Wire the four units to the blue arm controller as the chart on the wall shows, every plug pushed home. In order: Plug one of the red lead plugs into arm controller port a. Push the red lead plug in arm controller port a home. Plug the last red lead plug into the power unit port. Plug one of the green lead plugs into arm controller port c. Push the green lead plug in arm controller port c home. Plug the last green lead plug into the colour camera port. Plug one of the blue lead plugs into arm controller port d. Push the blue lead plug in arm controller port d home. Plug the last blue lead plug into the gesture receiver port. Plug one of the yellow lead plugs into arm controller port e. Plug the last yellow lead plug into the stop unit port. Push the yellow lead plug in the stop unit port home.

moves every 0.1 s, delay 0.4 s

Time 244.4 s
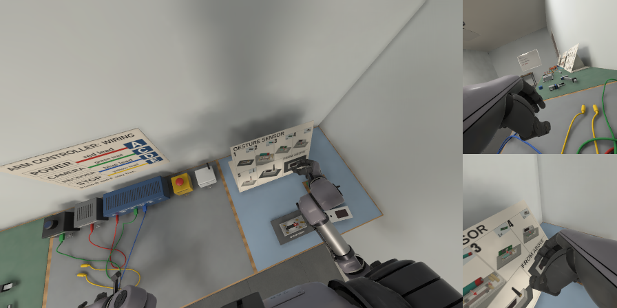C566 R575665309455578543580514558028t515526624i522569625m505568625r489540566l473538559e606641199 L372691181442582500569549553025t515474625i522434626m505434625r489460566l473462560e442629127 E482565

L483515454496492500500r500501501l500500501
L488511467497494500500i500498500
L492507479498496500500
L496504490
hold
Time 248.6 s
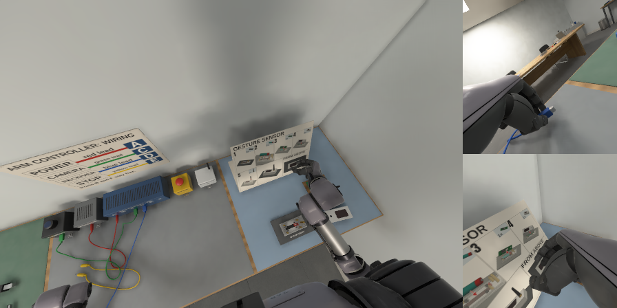C566 R575665309455578543580514558028t515526624i522569625m505568625r489540566l473538559e606641199 L347706149496594466502534594005t515463624i521442625m505444625r489460560l473462555e406627150 E482565

hold
hold
Lr500498499l500499499
L501500502t503474488i499513494m500513493r500499500
L503499510502502500500t506462479i498520491m500519489l500499500
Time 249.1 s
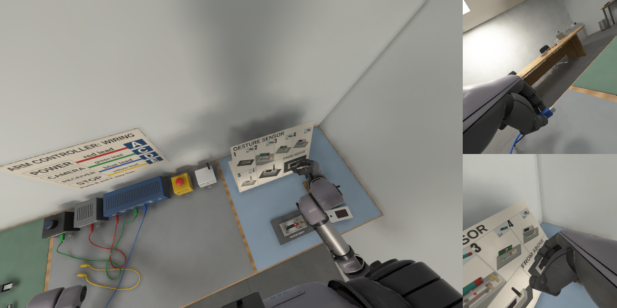C566 R575665309455578543580514558028t515526624i522569625m505568625r489540566l473538559e606641199 L347702149496594466502534594005t515463624i521443625m505444625r488459557l473461552e402620146 E482565

L506498520505505501500t506460477i498521490m500520488
L510497533508508501500t506460476m500521488
L513497542509511501500
L516496552511513502500
L518496557513514502500
L518495559514514502500
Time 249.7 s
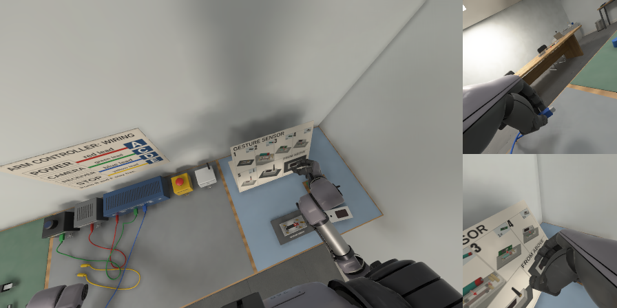C566 R575665309455578543580514558028t515526624i522569625m505568625r489540566l473538559e606641199 L348701153494595469505531595004t515462624i521443625m505444625r488457556l472460551e402619145 E482565

L518495559514515502500
L518496560514515502500
L518496560514515502500
L517496559513515502500
L517496558513515502500
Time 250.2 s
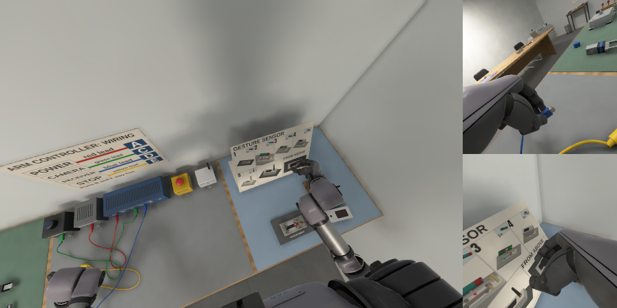C566 R575665309455578543580514558028t515526624i522569625m505568625r489540566l473538559e606641199 L356699181486599491526512596003t514461624i521443625m505443625r488457556l472460551e405622144 E482565

L517497554513513502500
L515497548512512502500
L511498538509510502500
L507499526506507501500
L504499514
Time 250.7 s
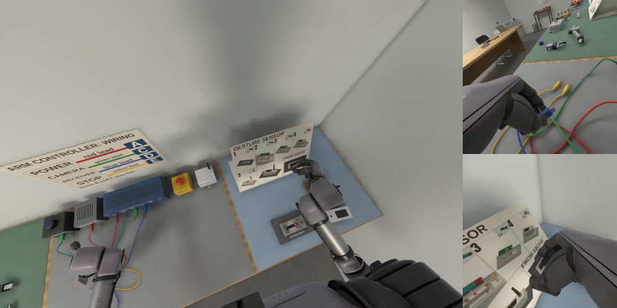C566 R575665309455578543580514558028t515526624i522569625m505568625r489540566l473538559e606641199 L366697217484596522554490584003t514461624i521443625m505443625r488457556l472460551e421639154 E482565

hold
L500500500501500500500t508461477i498522489l500500499
hold
hold
B500500499
